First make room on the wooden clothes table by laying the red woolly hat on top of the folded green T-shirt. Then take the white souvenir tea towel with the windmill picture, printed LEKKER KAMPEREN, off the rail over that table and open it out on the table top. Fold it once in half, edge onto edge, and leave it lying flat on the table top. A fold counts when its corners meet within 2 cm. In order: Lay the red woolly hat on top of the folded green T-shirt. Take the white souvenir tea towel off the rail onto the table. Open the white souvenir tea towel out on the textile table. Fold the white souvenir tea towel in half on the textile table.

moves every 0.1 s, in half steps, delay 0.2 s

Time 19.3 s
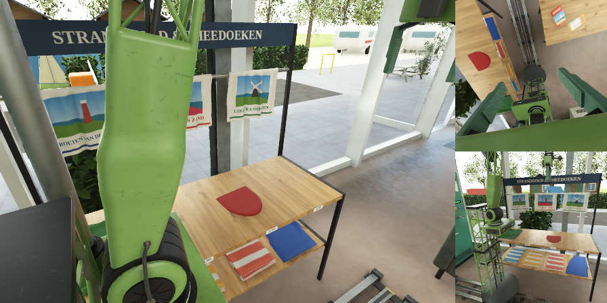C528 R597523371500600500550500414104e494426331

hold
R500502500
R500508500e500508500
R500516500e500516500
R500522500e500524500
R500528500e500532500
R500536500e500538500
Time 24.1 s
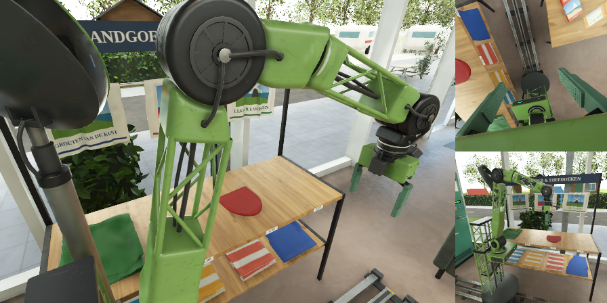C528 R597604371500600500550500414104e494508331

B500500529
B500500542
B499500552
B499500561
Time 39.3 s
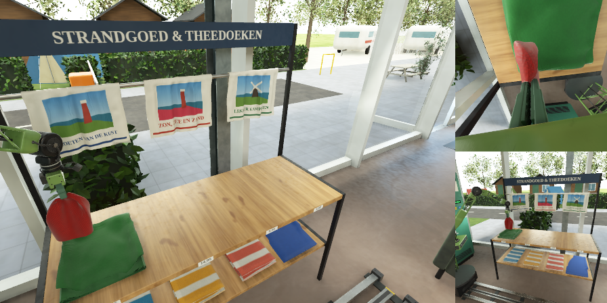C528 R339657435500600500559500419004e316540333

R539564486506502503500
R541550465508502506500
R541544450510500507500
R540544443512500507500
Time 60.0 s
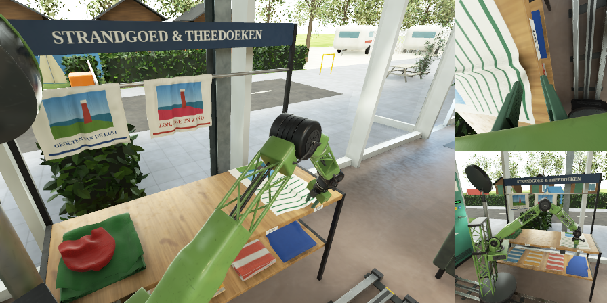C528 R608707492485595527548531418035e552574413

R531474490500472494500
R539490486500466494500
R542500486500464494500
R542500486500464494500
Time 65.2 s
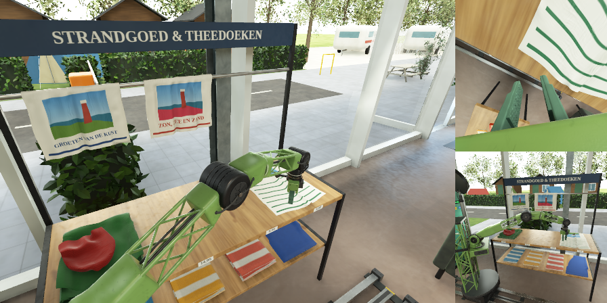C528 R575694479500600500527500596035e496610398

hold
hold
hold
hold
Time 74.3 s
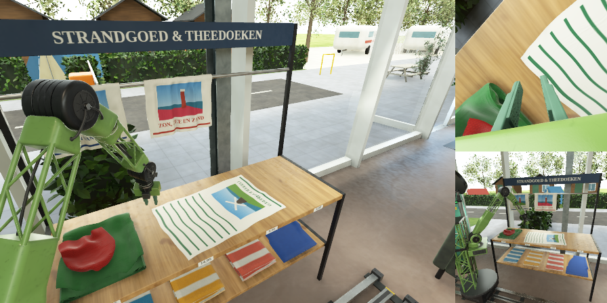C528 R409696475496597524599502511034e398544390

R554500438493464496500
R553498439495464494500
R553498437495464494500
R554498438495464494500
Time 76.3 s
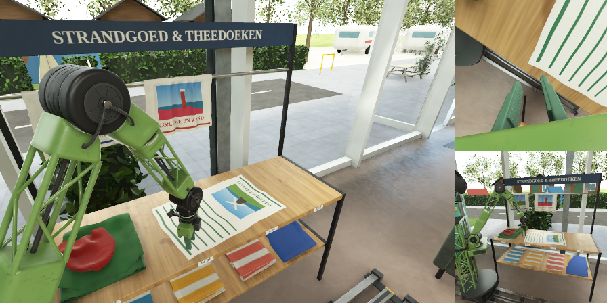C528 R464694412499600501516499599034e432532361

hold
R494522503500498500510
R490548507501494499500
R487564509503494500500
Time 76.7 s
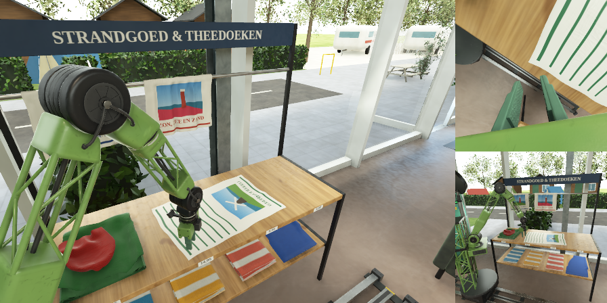C528 R465694412500600500516500599034e432532361

R486564508503494500500
R489554505503494500500
R493542504
R497530500
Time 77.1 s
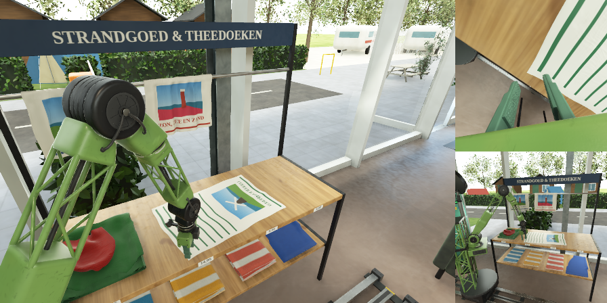C528 R462708414500600502511498599044e435539370

R499528501
R500526500
R500524500
R500514500
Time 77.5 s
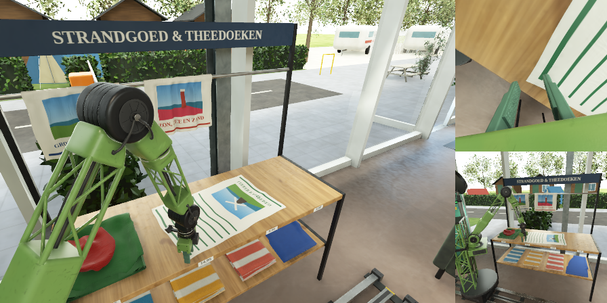C528 R461715414500600502511498599044e438543375

hold
hold
hold
R501510516500500500460
R503514530500500500460
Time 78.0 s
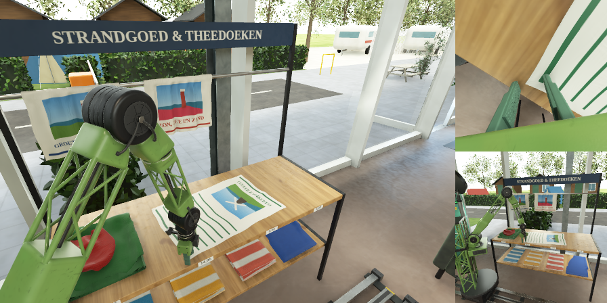C528 R461717414500600503511497599044e439545377

R503516530500498500460
R501514516500500500466
R500510506
hold
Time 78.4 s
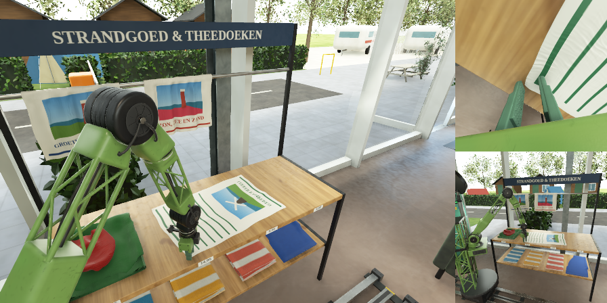C528 R462718418500600503510497599022e439547379

hold
hold
R515484508499502501500
R532464517497506503500
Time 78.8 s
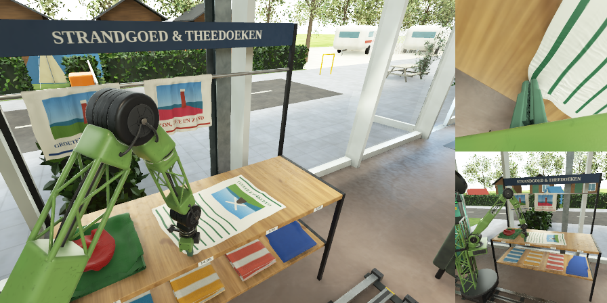C528 R462718419500600503510497599002e439548380

R544442524497510503500
R553432530496512501500
R558424533494512503500
R561422533496514504500
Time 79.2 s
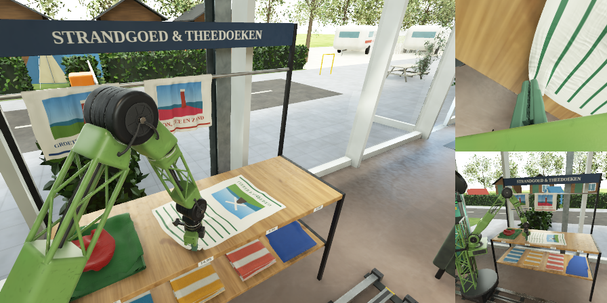C528 R468711422499600501515499599002e440545376

R561424533496516504500
R561426536493520504500
R563426535491522505500
R563426535491524505500
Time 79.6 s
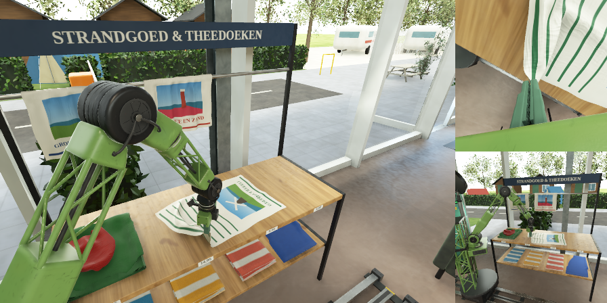C528 R481694430496600498525503597002e441542370

R558430533493524504500
R553440530493522504500
R543452523494516505500
R531466518496512504500
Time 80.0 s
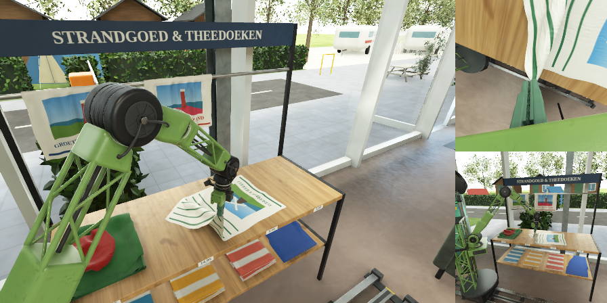C528 R494678437492599492541510591002e445543369

R515482510
hold
hold
hold
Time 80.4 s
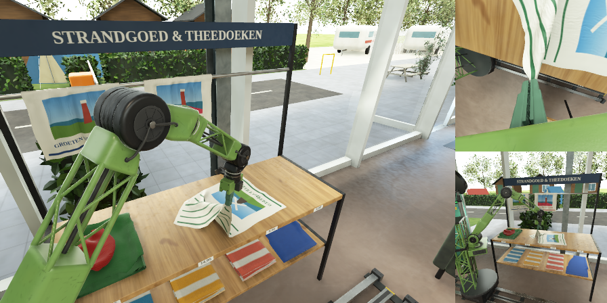C528 R501670441488599490549515586002e449545370

hold
hold
B503497500
R500500500500502500500 B512491500
B525482500
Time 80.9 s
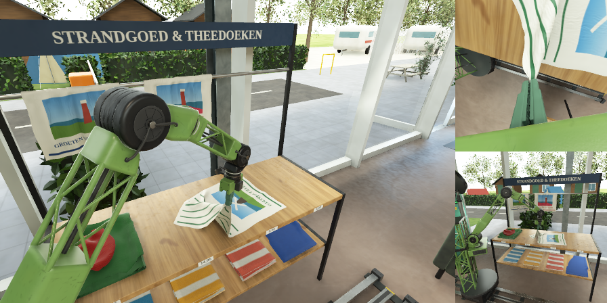C528 R501670441488599490549514586002e449545370

B535474500
B542469500
B545468500
B544469500
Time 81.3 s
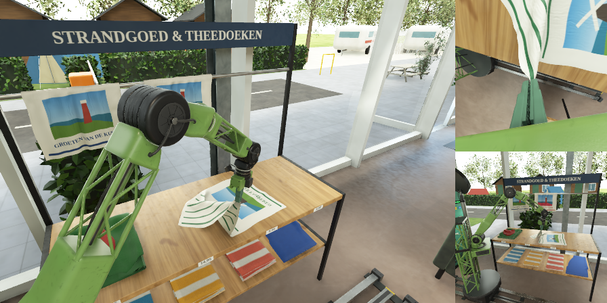C528 R514670448488599490550514586002e459545376

B537473500
B528480500
B516489500
hold
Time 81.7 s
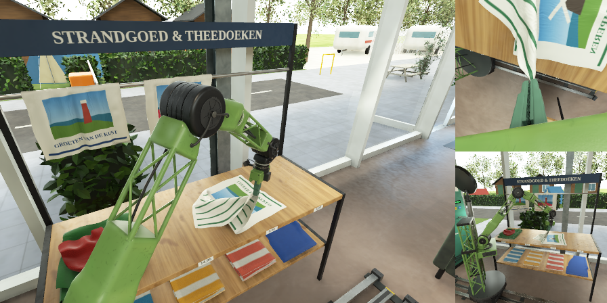C528 R533670459488599490550515586002e479545387

hold
hold
hold
hold
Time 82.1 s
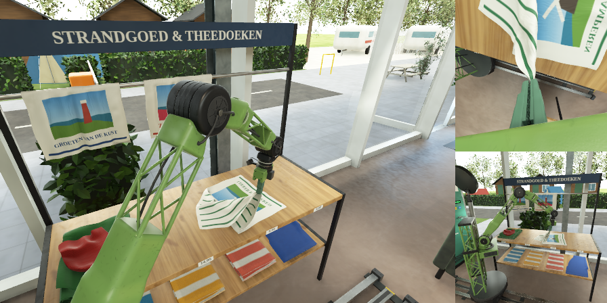C528 R535670461488599490550514586002e483545390

hold
hold
hold
hold
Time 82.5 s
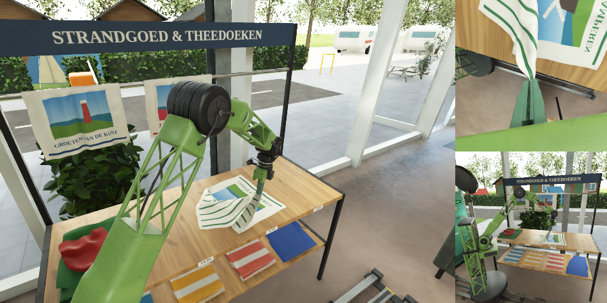C528 R535670461488599490550514586002e483545390

hold
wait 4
R511512509497508503500
R525526521493518504500
R537542531490526507500
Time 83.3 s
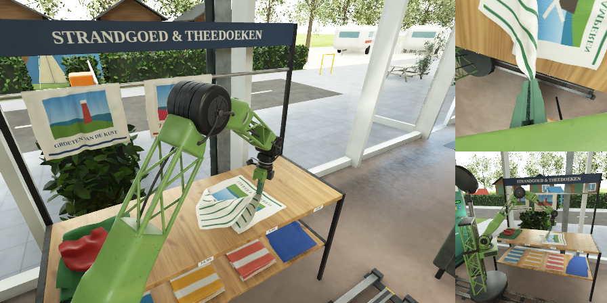C528 R535670461488599490550515585002e483545390

R543548537490532507500
R547552541488534508500
R545554543488534508500
R547554541490532507500
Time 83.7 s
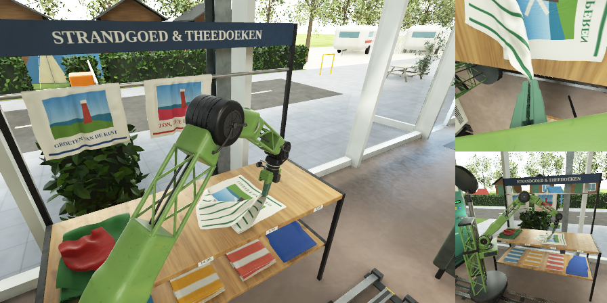C528 R544679468480597486566523572002e492556398

R547554541490530507500
R548558543493524507500
R550560541494518505500
R548558540496516504500
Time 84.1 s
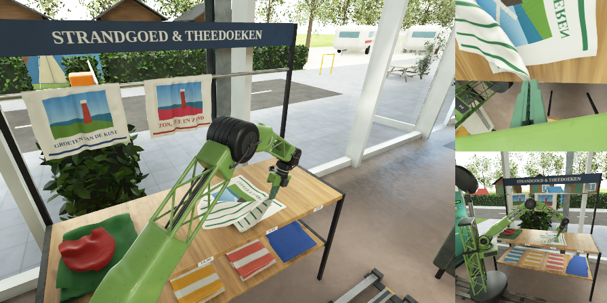C528 R554691477471594484579533552002e505575408

R543556540496516501500
R537550534497510500500
R532544528499504501500
R528540524
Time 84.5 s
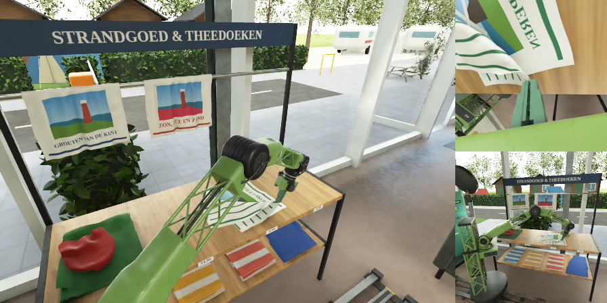C528 R564703486467593484583537541002e515595416

R526540525500502500500
R525536523
R521534519
R512520510
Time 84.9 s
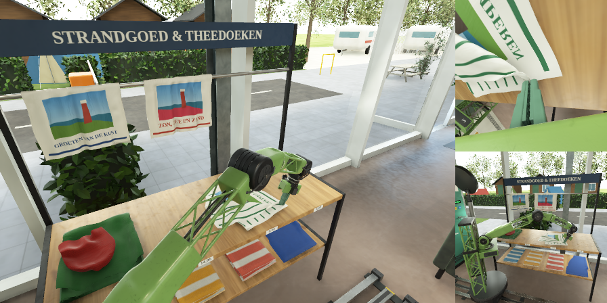C528 R570712492466593483584538540002e520609421

hold
hold
hold
hold
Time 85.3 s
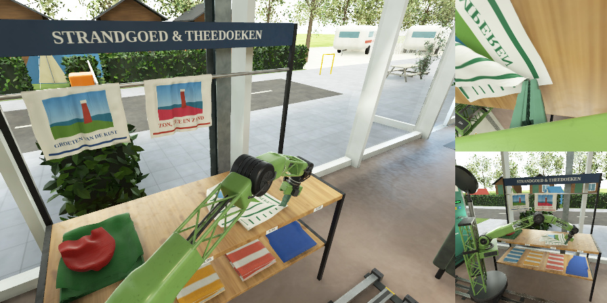C528 R573716494466593484584537540002e522616423

hold
R492476494
R483452488
R485432487
R489434491
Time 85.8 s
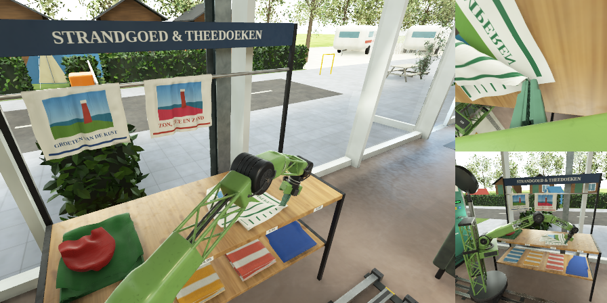C528 R571712493466593484584538540002e522614422

R493436496
R499448501
R510492510
R518538516
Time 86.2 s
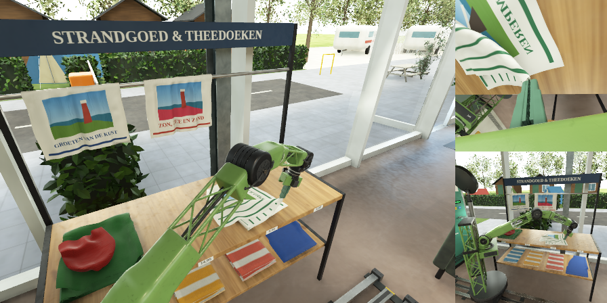C528 R569698491466593484584537540002e518604419

R519558518
R514548515
R511542512
R510544507
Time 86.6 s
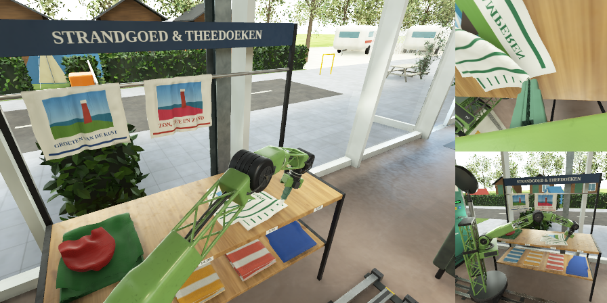C528 R573705494466593484583538540002e521611422

R508540506
R508536506
R504522504
R501506501
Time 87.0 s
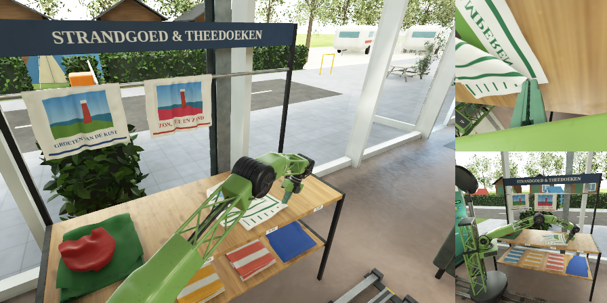C528 R574714496466593484584538540002e523619424

hold
hold
hold
hold
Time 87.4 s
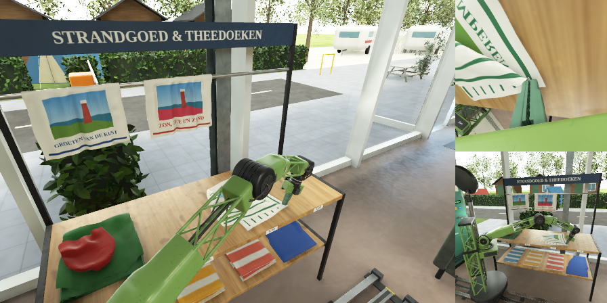C528 R575716497466593484584538540002e523621424

hold
R501494501500500500532
R506488503
R514488506
R520488509
R528486512
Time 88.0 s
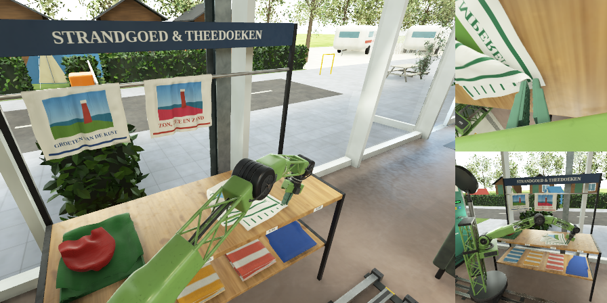C528 R575714497466593484584537540014e524622424

R532476514
R522458509
R506440503
R485434490501496499500
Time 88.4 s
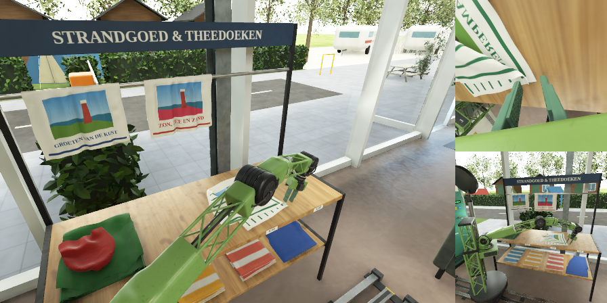C528 R581710499466593484584537540034e527630425

R468446478503494497500
R453460467504492496500
R446482460504490496500
R439498456504490496500
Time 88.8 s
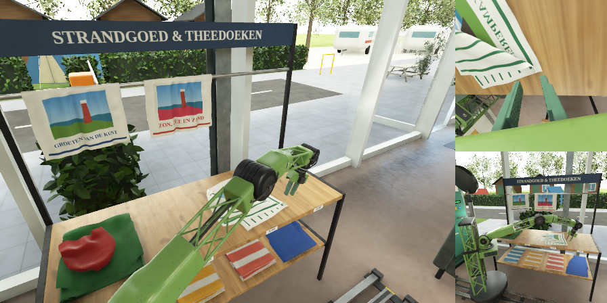C528 R579698498467593484583536542034e523618423

R431498450504488496500
R421496445504486493500
R416496442504486493500
R417496441506486495500
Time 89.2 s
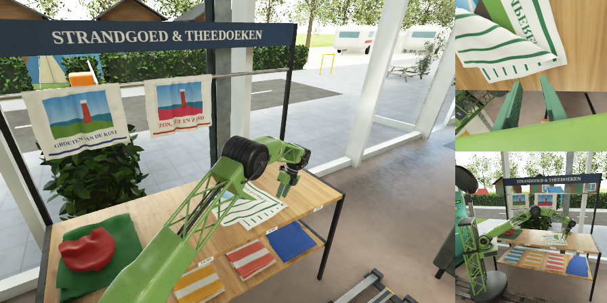C528 R565696488472595485580532550034e513592416

R419498439506486495500
R416496442506486495500
R416496442506486495500
R417498441504486493500
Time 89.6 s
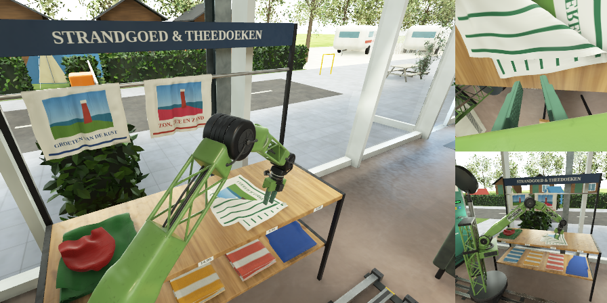C528 R547696475478597487576525560034e500571408

R417496441504486493500
R416496442506486495500
R417498441504486496500
R416498442504486496500
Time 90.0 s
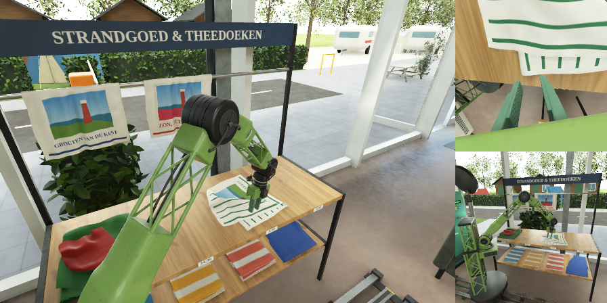C528 R528695462485598489570519569034e487555400

R416496442506486495500
R417496441506486495500
R416498442506486495500
R417498443504486493500
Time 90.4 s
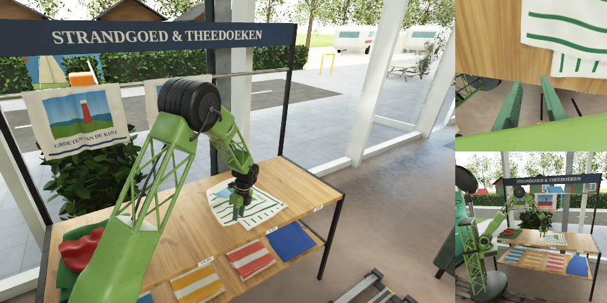C528 R510695449490599493563512577034e475543392

R417496441503486494500
R416498442504486496500
R421498445506486495500
R428496450504488496500
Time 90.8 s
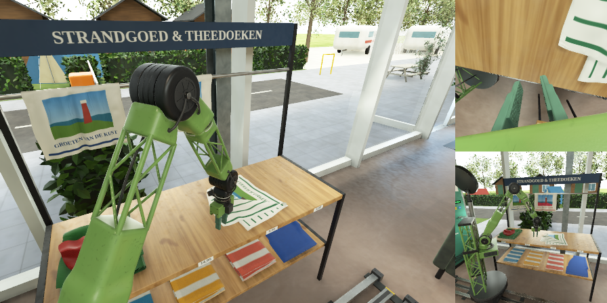C528 R491694436496600496555506584034e463533384

R440498460503490497500
R457500472503492497500
R476500484
hold
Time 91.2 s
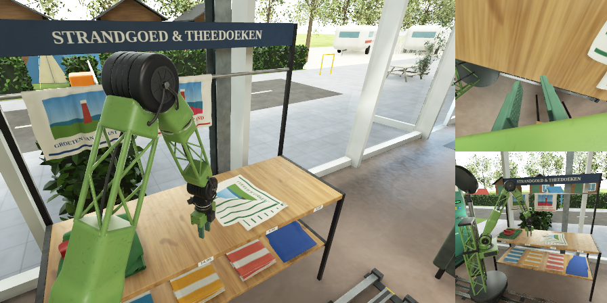C528 R476694425499600500547501588034e453527378

hold
R500500500
hold
B504496502
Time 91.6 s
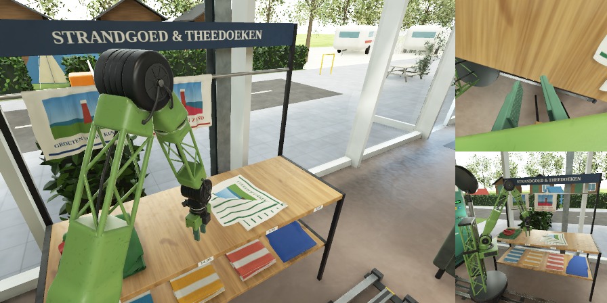C528 R473694423500600500545500589034e451526377

B514489507
B527481512
B537474516
B543468519
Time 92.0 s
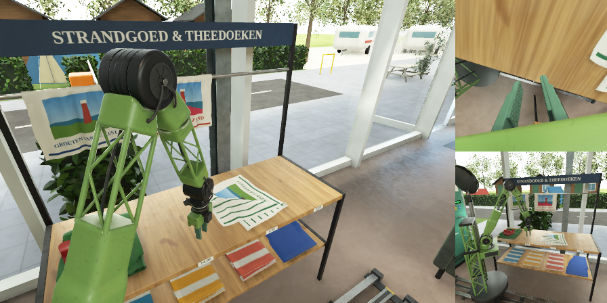C528 R475694426500600500544500590034e453526379

B546463522
B547462523
B545463522
B540466519
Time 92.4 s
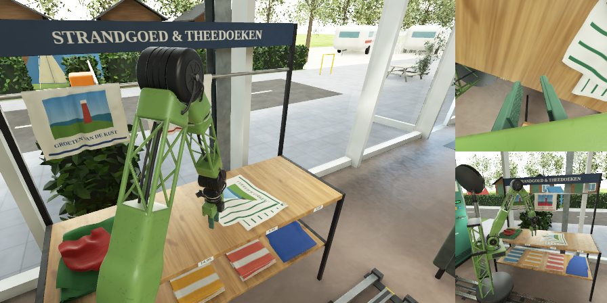C528 R488694441500600500538500592034e467526392

B533471516
B524477512
B515486508
hold
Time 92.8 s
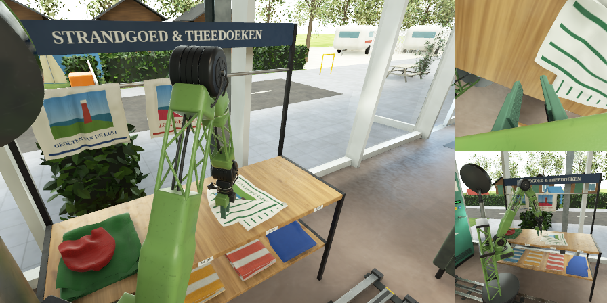C528 R499694455500600500533500594034e482526406

hold
hold
hold
hold
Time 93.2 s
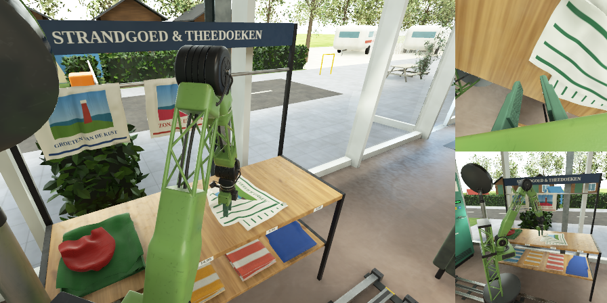C528 R500694457500600500532500595034e485526409

hold
hold
R494522505500502500510
R488546511501504499500
R484564518501504499500
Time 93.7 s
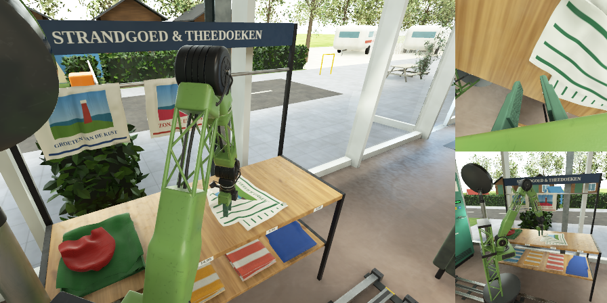C528 R500694457500600500533500595034e485526409

R482564516503506500500
R488556514503504500500
R494540508501502499500
R496530504
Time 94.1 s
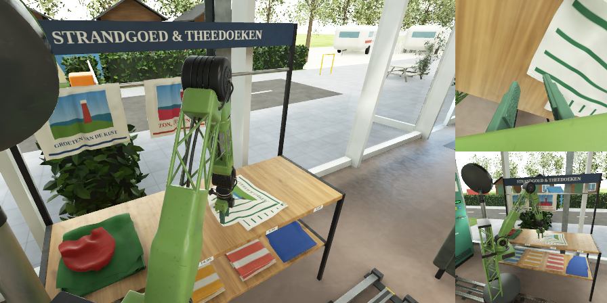C528 R497708460500600501536498593044e486534422

R497528500
R500526500
R500524500
R500516500
